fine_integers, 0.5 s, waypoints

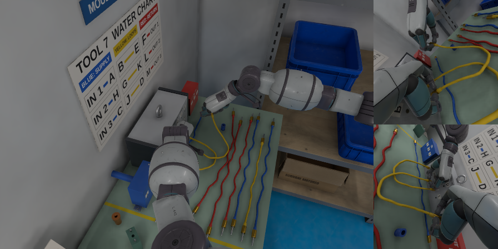R 781 -330 104, 40 -21 -89, 47 88 0, 1, tips 27 42 133, 27 70 136, 9 56 78. L 804 -150 44, 26 -1 -97, -37 92 -11, 3, tips 24 -40 133, 27 -72 136, 9 -56 78. Base. Camera 317 415 961, 43 -53 -73, -78 -62 0
78107,-33048,10430,6453,26041,-1561,93,2663,4163,13346,2703,7011,13554,871,5582,7836,80376,-14985,4424,-5646,28327,-866,349,2400,-4017,13339,2705,-7183,13568,883,-5628,7830,0,0,0

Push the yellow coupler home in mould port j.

78097,-33034,10521,6531,26007,-1552,0,2648,5493,12666,3006,5711,12751,872,5585,7831,78538,-15595,4256,-5016,28221,-920,1147,2391,-3529,13325,2580,-7902,13560,884,-5393,8974,-4,0,0
